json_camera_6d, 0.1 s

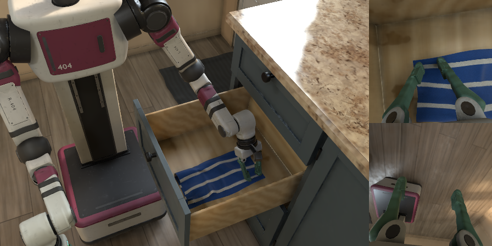R -337 386 953, -1 67 74, -92 28 -27, 100. L 242 180 1242, 23 88 41, -85 39 -36, 30. Camera 1506, 1 -67 -74
{"right": {"position": [-0.337, 0.386, 0.953], "rotation": [0.386, 0.690, -0.612, -0.922, 0.280, -0.266], "gripper": 0.100}, "left": {"position": [0.242, 0.180, 1.242], "rotation": [0.475, 0.264, -0.839, -0.849, 0.387, -0.359], "gripper": 0.030}}

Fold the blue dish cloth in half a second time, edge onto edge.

{"right": {"position": [-0.338, 0.386, 0.953], "rotation": [0.386, 0.690, -0.612, -0.922, 0.280, -0.266], "gripper": 0.100}, "left": {"position": [0.241, 0.180, 1.243], "rotation": [0.476, 0.264, -0.839, -0.848, 0.389, -0.359], "gripper": 0.030}}
